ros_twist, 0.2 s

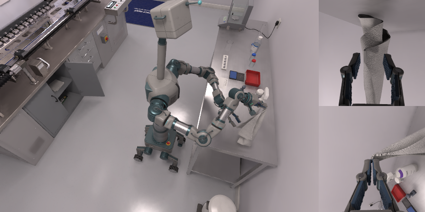R 669 -49 1314, 88 22 -42, -41 -10 -91, 2. L 600 -22 1026, 75 -52 -41, 56 83 0, 46. Base. Camera 256 -861 2213, -17 56 -81, 95 30 0

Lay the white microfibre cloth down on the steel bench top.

right_twist: {linear: {x: 0.000, y: 0.000, z: 0.000}, angular: {x: 0.00, y: 0.00, z: 0.00}}
right_gripper: {position: 0.000}
left_twist: {linear: {x: 0.067, y: -0.044, z: -0.030}, angular: {x: 0.00, y: 0.00, z: 0.00}}
left_gripper: {position: 0.043}
cmd_vel: {linear: {x: 0.000, y: 0.000}, angular: {z: 0.00}}
